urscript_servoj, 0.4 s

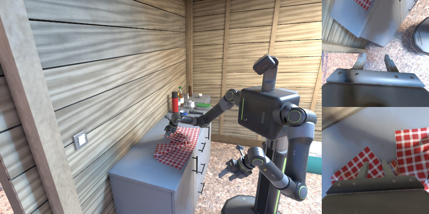R joints 20 37 97 13 -100 66, 542 -486 86, 26 -39 -88, -89 -45 -7, 40. L joints 21 20 121 51 -106 -77, 496 177 161, 32 -49 -81, -85 21 -47, 55. Torso joints 772. Camera 1047 769 830, -33 -88 -34, -93 37 -6
servoj([0.3453, 0.6383, 1.6855, 0.2337, -1.7538, 1.1445]) # right
rq_move(162) # right
servoj([0.3701, 0.3462, 2.1103, 0.8901, -1.8576, -1.3422]) # left
rq_move(128) # left
set_torso([0.772])

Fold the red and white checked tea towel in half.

servoj([0.6306, 0.6317, 1.1168, 0.3255, -1.6618, 1.0477]) # right
servoj([0.3691, 0.3469, 2.1139, 0.8916, -1.8580, -1.3405]) # left
